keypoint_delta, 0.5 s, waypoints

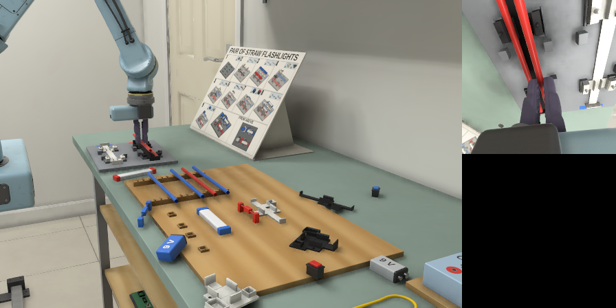R -229 286 1178, 0 100 0, -91 0 -41, 6. Base. Camera 333, 0 27 96, 100 0 0

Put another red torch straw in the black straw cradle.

R499512501497500496507500501
